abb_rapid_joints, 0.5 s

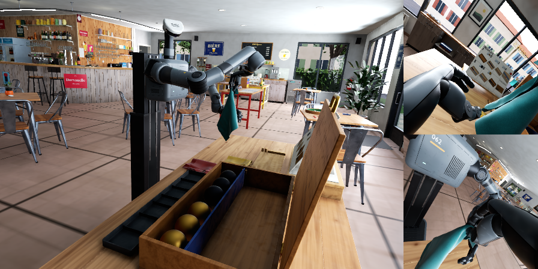R joints 73 30 -37 83 126 -106 -64, 468 32 373, -20 14 -97, -79 56 24, 0, tips 18 47 120, 25 59 125, 6 55 124, -13 51 121. L joints 6 83 -41 140 137 28 9, 462 120 197, 35 -91 -21, -93 -36 0, 44, tips 17 -17 123, 26 -77 124, 6 -77 125, -15 -78 121. Torso joints 682. Base. Camera 848 -1445 495, -34 90 -26, 93 37 6
T_ROB_R: MoveAbsJ [73.4,29.8,-36.6,83.2,126.2,-106.2,-64.4], vmax, fine, tool0;
T_ROB_R: g_MoveTo 0.0;
T_ROB_R: Set_thumb [18.0,47.5,120.2];
T_ROB_R: Set_index [24.5,58.7,125.3];
T_ROB_R: Set_middle [5.6,54.5,123.7];
T_ROB_R: Set_ring [-12.9,50.7,121.1];
T_ROB_L: MoveAbsJ [5.6,82.6,-41.1,139.6,136.8,27.7,8.8], vmax, fine, tool0;
T_ROB_L: g_MoveTo 44.3;
T_ROB_L: Set_thumb [16.7,-16.6,123.5];
T_ROB_L: Set_index [26.3,-77.4,124.5];
T_ROB_L: Set_middle [5.6,-77.4,124.7];
T_ROB_L: Set_ring [-15.4,-77.9,121.3];
Set_torso [682.2];
Set_base [0.0,0.0,0.0];

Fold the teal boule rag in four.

T_ROB_R: Set_thumb [22.0,71.9,105.7];
T_ROB_R: Set_index [22.4,35.5,114.6];
T_ROB_R: Set_middle [5.6,46.2,118.8];
T_ROB_R: Set_ring [-13.0,50.7,121.1];
T_ROB_L: MoveAbsJ [8.0,79.5,-43.3,138.8,140.0,29.9,4.7], vmax, fine, tool0;
T_ROB_L: g_MoveTo 44.6;
T_ROB_L: Set_thumb [16.8,-16.2,123.5];
T_ROB_L: Set_index [26.4,-76.6,124.4];
T_ROB_L: Set_middle [5.6,-77.3,124.8];
T_ROB_L: Set_ring [-15.4,-77.8,121.3];
Set_base [0.1,0.0,0.0];
